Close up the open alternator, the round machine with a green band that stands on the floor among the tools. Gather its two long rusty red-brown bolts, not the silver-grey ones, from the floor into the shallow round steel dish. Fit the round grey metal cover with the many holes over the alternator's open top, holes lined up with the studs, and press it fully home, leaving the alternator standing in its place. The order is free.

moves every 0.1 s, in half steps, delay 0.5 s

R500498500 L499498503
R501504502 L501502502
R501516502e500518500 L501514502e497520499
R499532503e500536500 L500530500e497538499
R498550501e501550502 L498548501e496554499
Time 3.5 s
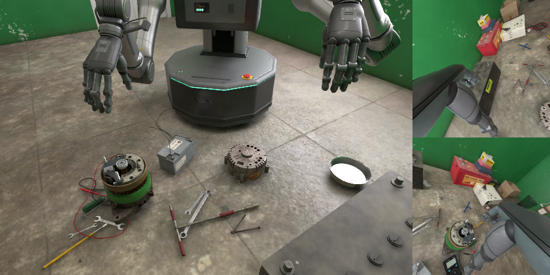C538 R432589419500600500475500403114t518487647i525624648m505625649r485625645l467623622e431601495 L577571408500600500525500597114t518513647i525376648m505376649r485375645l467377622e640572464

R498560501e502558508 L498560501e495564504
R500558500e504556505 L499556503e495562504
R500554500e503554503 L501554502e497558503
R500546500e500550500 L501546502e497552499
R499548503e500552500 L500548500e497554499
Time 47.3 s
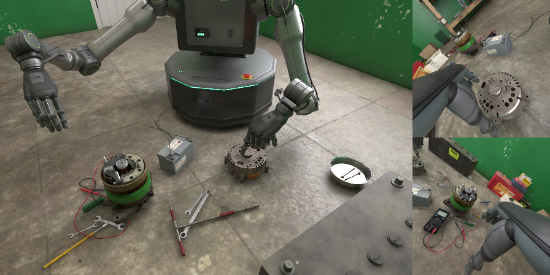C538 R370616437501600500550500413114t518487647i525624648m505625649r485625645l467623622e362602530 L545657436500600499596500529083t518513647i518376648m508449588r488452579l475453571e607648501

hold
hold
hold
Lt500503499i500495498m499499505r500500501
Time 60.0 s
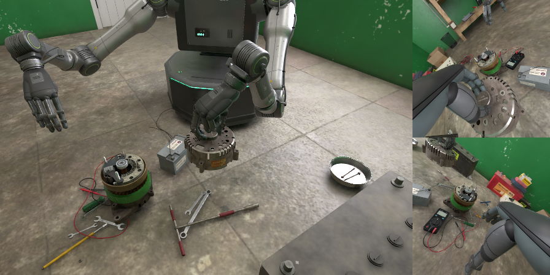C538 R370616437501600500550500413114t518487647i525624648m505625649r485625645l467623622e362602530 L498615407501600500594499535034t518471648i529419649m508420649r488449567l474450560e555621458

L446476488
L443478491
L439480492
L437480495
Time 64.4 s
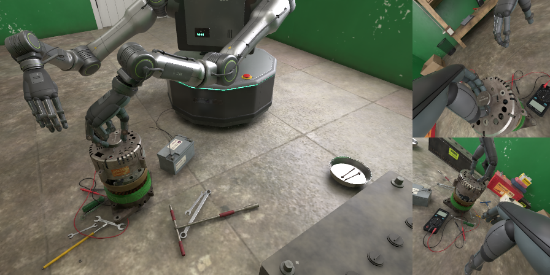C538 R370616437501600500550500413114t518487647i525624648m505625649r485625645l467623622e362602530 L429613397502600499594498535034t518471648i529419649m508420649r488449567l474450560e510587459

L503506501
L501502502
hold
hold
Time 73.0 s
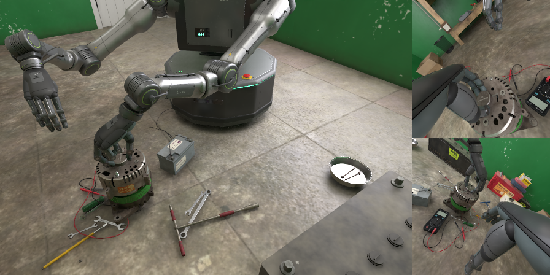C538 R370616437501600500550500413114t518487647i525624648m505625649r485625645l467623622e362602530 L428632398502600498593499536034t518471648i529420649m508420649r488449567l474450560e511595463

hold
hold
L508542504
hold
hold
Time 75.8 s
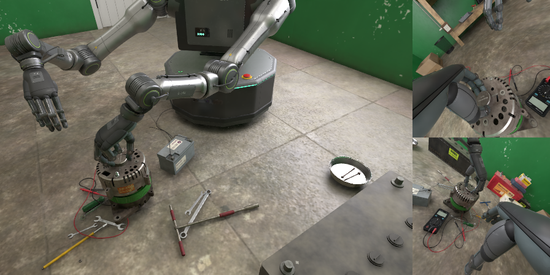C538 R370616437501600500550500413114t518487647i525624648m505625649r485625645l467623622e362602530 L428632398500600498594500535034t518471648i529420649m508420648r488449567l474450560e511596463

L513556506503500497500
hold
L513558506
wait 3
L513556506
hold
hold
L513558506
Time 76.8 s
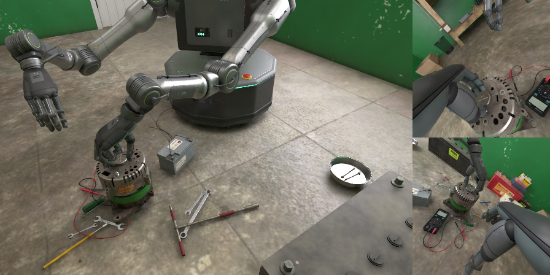C538 R370616437501600500550500413114t518487647i525624648m505625649r485625645l467623622e362603530 L429632398500600499594500535034t518471648i529419649m508420649r488449567l474450560e511596463

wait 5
L513554506
L511546507
L510536505
L508526506
L508516504
L505510503501500497500
L503506501
L502504499499500498500
L500502500
L500500500
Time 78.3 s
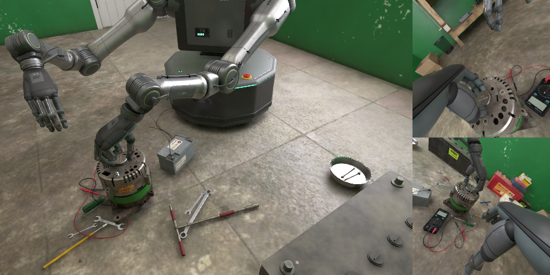C538 R370616437501600500550500413114t518487647i525624648m505625649r485625645l467623622e362603530 L429632398501600499594500535034t518471648i529419649m508420648r488449567l474450560e511596463

L501500502
hold
L501498502
hold
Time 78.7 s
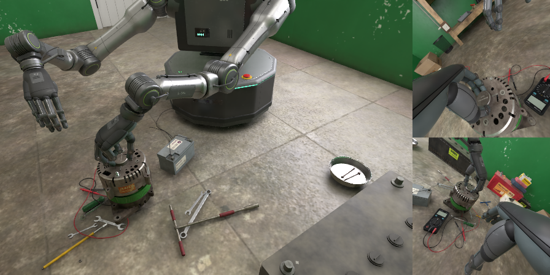C538 R370616437501600500550500413114t518487647i525624648m505625649r485625645l467623622e362602530 L429632398502600499594499535034t519471648i529419649m508420649r488449567l474450560e511595462

hold
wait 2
L503496501
hold
hold
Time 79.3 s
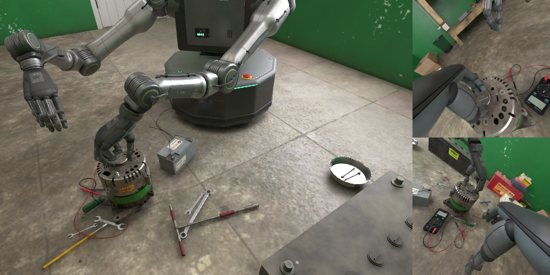C538 R370616437501600500550500413114t518487647i525624648m505625649r485625645l467623622e362602530 L429632398502600499594498535034t519471648i529419649m508420649r488449567l474450560e511595462

hold
L500498500
L501500502
L503502501
L503502501501500502500
L503504501
L503506501
hold
L503508503
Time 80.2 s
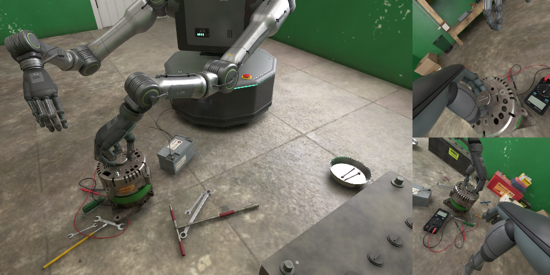C538 R370616437501600500550500413114t518487647i525624648m505625649r485625645l467623622e362602530 L429632398502600499594499535034t519471648i529419649m508420649r488449567l474450560e511595463

L503510503
hold
L505512503
L505514503
L505514503502500499500
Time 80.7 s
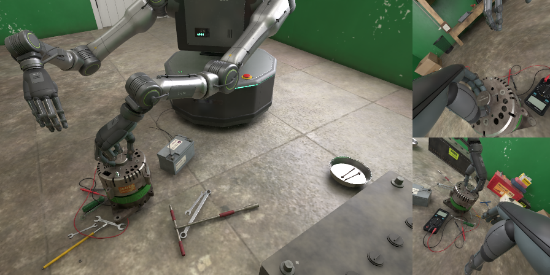C538 R370616437501600500550500413114t518487647i525624648m505625649r485625645l467623622e362602530 L429632398501600499594499535034t519471648i529419649m508420649r488449567l474450560e511596463

L505516503
L505518503
hold
L505520503
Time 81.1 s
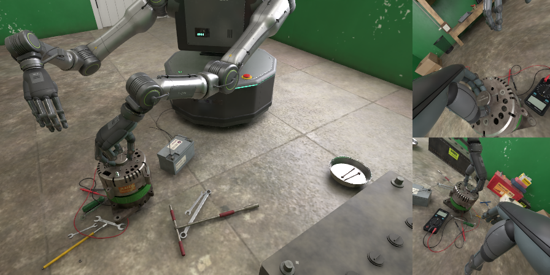C538 R370616437501600500550500413114t518487647i525624648m505625649r485625645l467623622e362602530 L429632398501600499594500535034t519471648i529419649m508420649r488449567l474450560e511596463

L505522503
hold
L506524504
hold
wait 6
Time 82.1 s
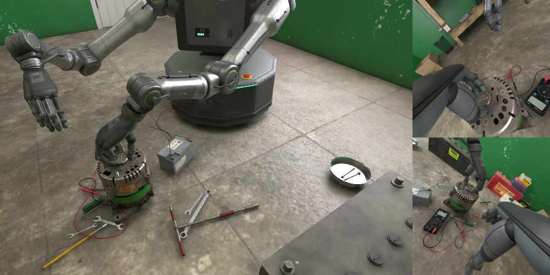C538 R370616437501600500550500413114t518487647i525624648m505625649r485625645l467623622e362602530 L429632398500600499594500535034t519471648i529419649m508420648r488449567l474450560e512596463

L508526504
L508528504
L508530504
L508532504503500497500
L508534504
L508536504
L509538503503500497500
L509540503
L509542503
L510544505505500496500
L510546505
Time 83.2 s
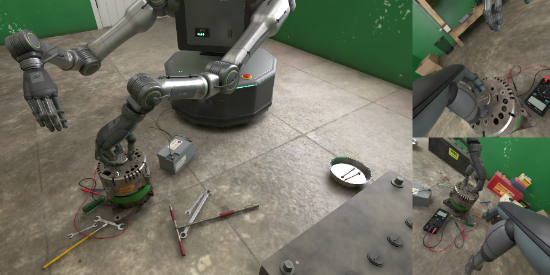C538 R370616437501600500550500413114t518487647i525624648m505625649r485625645l467623622e362602530 L429632398500600499594501535034t519471648i529419649m508420648r488449567l474450560e512596463

L512548505
L512550505
L512552505
L512554505
L512556505
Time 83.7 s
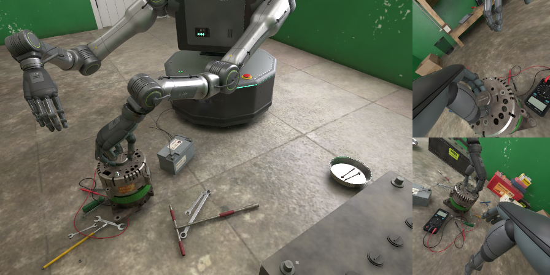C538 R370616437501600500550500413114t518487647i525624648m505625649r485625645l467623622e362602530 L429632398499600500594501535034t519471648i529419649m508420648r488449567l474450560e512596463

hold
hold
hold
hold
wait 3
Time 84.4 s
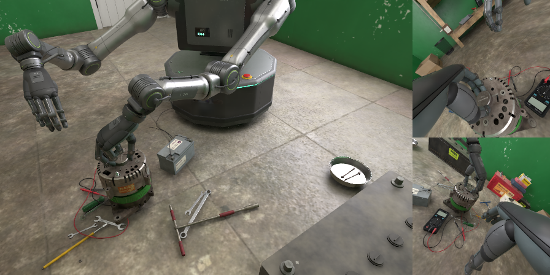C538 R370616437501600500550500413114t518487647i525624648m505625649r485625645l467623622e362603530 L429632398498600500594502534034t519472648i529419649m508421648r488449567l474450560e512597463

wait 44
L512552505
L510548505
L509544503
L508540504
L508538504
L508534504
L507530502
L505526503501500496500
L505522503
L505520503
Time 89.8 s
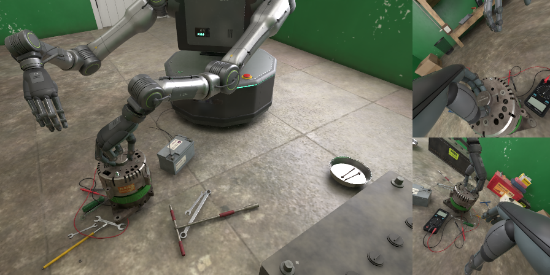C538 R370616437501600500550500413114t518487647i525624648m505625649r485625645l467623622e362603530 L429632398499600500594501534034t519472648i529419649m508421648r488449567l474450560e512596462

L505516503
L503512501
L503508501
L503504501499500498500
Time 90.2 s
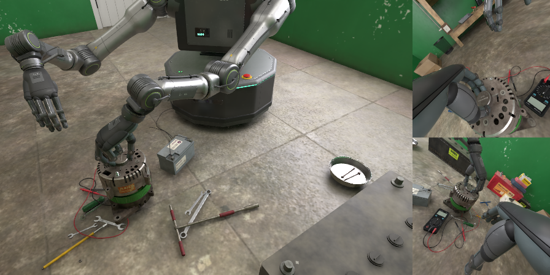C538 R370616437501600500550500413114t518487647i525624648m505625649r485625645l467623622e362602530 L429632398499600500594501534034t519471648i529419649m508420648r488449567l474450560e512596462

L503502501
L500498500
hold
hold
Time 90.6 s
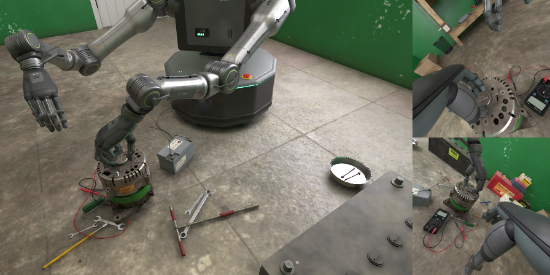C538 R370616437501600500550500413114t518487647i525624648m505625649r485625645l467623622e362602530 L429632398500600500594500534034t519471648i529419649m508420648r488449567l474450560e511595462

hold
hold
hold
hold
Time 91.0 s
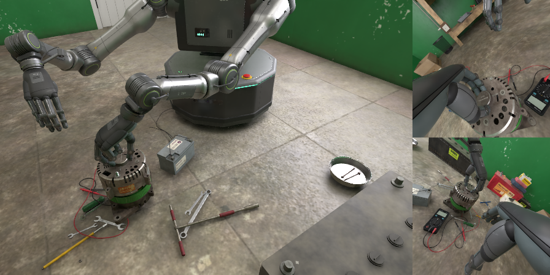C538 R370616437501600500550500413114t518487647i525624648m505625649r485625645l467623622e362602530 L429632398501600500594499534034t519471648i529419649m508420649r488449567l474450560e511595462

hold
L501500502
L501502502
L503504501
L503506501
L503508503
L503510503
L505512503502500499500
hold
L505514503
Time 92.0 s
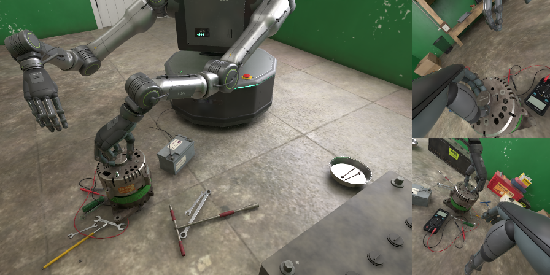C538 R370616437501600500550500413114t518487647i525624648m505625649r485625645l467623622e362602530 L429632398501600500594499534034t519471648i529419649m508420649r488449567l474450560e511595462

L505516503
L503518503
L505520503502500499500
L505522503
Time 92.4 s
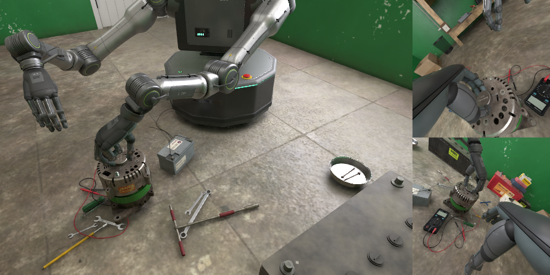C538 R370616437501600500550500413114t518487647i525624648m505625649r485625645l467623622e362602530 L429632398501600500594499534034t519471648i529419649m508420648r488449567l474450560e511595462

L507524502
hold
hold
hold
hold
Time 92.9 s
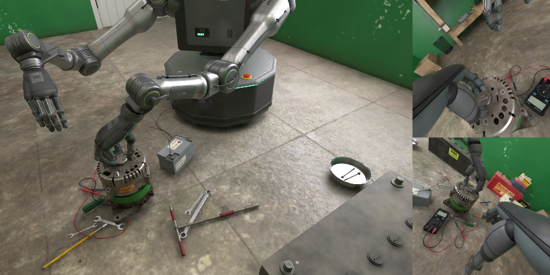C538 R370616437501600500550500413114t518487647i525624648m505625649r485625645l467623622e362602530 L429632398500600500594500534034t519471648i529419649m508420648r488449567l474450560e511595462

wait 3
L506526504
L508530504504500499500
L508532504
L509534503
L508536504504500499500
L508536506
L508536506506500498500
L510538505
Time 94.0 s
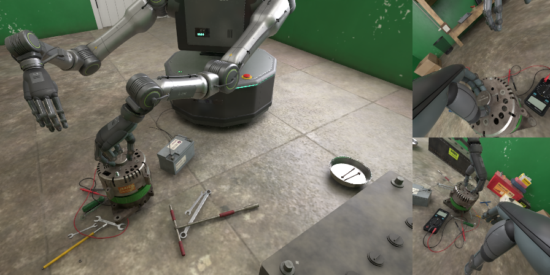C538 R370616437501600500550500413114t518487647i525624648m505625649r485625645l467623622e362602530 L429632398500600500594500534034t519471648i529419649m508420648r488449567l474450560e512595462

L510540505
L510544505
L510546505505500496500
L513548506
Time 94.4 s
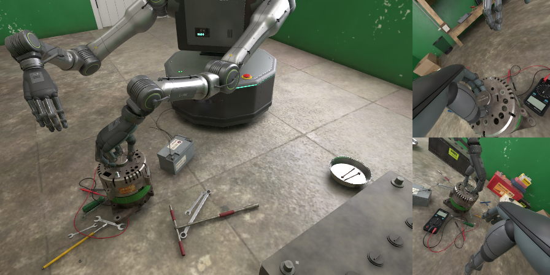C538 R370616437501600500550500413114t518487647i525624648m505625649r485625645l467623622e362602530 L429633398499600501594500534034t519471648i529419649m508420648r488449567l474450560e512596462

L513552506505500496500
L513554506505500496500
L513556506507500496500
L513558508
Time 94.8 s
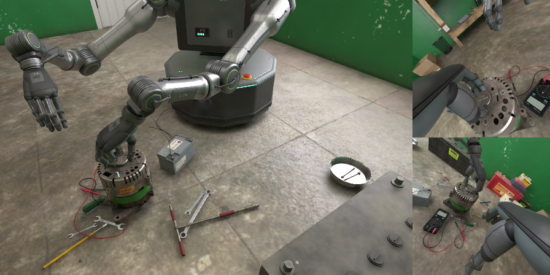C538 R370616437501600500550500413114t518487647i525624648m505625649r485625645l467623622e362602530 L429633398499600501594501534034t518471648i529419649m508420648r488449567l474450560e512595462

L513560508
L513564508506498494500
hold
hold
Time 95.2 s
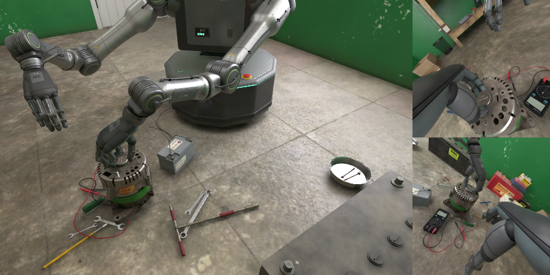C538 R370616437501600500550500413114t518487647i525624648m505625649r485625645l467623622e362603530 L429633398498600502594501533034t519471648i529419649m508420648r488449567l474450560e513596461

L513564508506500494500
hold
hold
hold
